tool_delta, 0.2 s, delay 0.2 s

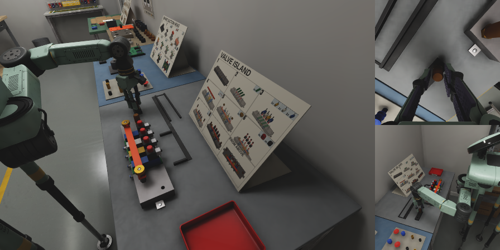R -266 464 729, 0 100 0, -44 0 -90, 30. Base. Camera 517, -4 64 77, 100 6 0

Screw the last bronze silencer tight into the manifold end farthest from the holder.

R500500495500500500490
